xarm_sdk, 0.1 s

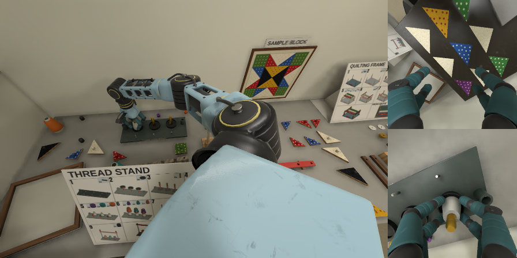R 569 -377 38, 0 0 -100, 98 21 0, 24, tips 19 -20 130, 19 20 130, -19 20 130, -19 -19 130. L 434 316 313, 0 0 -100, 13 99 0, 80, tips 18 48 131, 19 -48 131, -19 -49 131, -19 48 131. Base. Head -64 52. Camera 86 -66 634, 27 -55 -79, -90 -44 0
right.set_servo_cartesian([568.6, -377.0, 38.0, 179.9, 0.2, 102.0])
right.set_gripper_position(181)
right.move_thumb(18.7, -20.1, 130.2)
right.move_index(18.6, 19.8, 130.2)
right.move_middle(-18.6, 20.2, 130.4)
right.move_ring(-18.6, -19.3, 130.3)
left.set_servo_cartesian([433.7, 316.5, 312.8, -179.9, 0.1, 172.7])
left.set_gripper_position(612)
left.move_thumb(18.1, 48.2, 130.8)
left.move_index(18.6, -48.5, 130.9)
left.move_middle(-18.6, -48.5, 131.0)
left.move_ring(-18.6, 48.4, 131.2)
base.move(0.0, 0.0, 0.0)
head.move(-63.6, 52.2)

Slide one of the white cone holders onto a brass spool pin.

right.set_servo_cartesian([568.3, -376.7, 35.9, 180.0, 0.2, 102.1])
right.set_gripper_position(336)
right.move_thumb(17.9, -29.6, 131.0)
right.move_index(18.6, 30.6, 131.2)
right.move_middle(-18.6, 30.0, 131.1)
right.move_ring(-18.6, -30.1, 131.3)
left.set_servo_cartesian([434.2, 316.2, 312.7, -179.9, 0.1, 172.7])
left.set_gripper_position(616)
left.move_thumb(18.2, 48.4, 130.8)
left.move_index(18.6, -48.4, 130.9)
left.move_middle(-18.6, -48.5, 130.9)
left.move_ring(-18.6, 48.4, 131.1)
base.move(-0.1, 0.0, 0.0)
